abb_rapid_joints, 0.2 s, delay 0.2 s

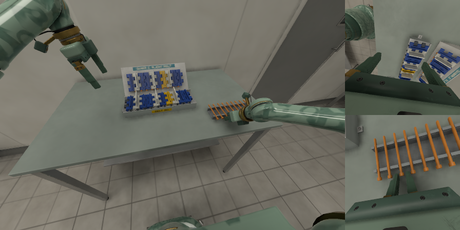R joints 88 77 -105 111 62 -50 67, 516 -403 878, 57 1 -82, 1 -100 -1, 19. L joints 105 22 -70 53 141 -133 -7, 617 175 1128, 0 -21 -98, 100 0 1, 110. Torso joints 306. Base. Head -11 46. Camera 158 -16 1343, 68 -14 -72, -20 -98 0
T_ROB_R: MoveAbsJ [88.4,77.4,-104.6,111.5,61.6,-49.6,66.9], vmax, fine, tool0;
T_ROB_R: g_MoveTo 18.5;
T_ROB_L: MoveAbsJ [105.3,21.7,-70.2,53.0,140.6,-132.8,-7.2], vmax, fine, tool0;
T_ROB_L: g_MoveTo 110.0;
Set_torso [305.6];
Set_base [0.0,0.0,0.0];
Set_head [-11.4,45.8];

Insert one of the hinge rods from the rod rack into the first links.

T_ROB_R: MoveAbsJ [88.3,77.4,-104.6,111.7,61.4,-49.8,67.3], vmax, fine, tool0;
T_ROB_R: g_MoveTo 0.0;
Set_head [-11.2,45.8];
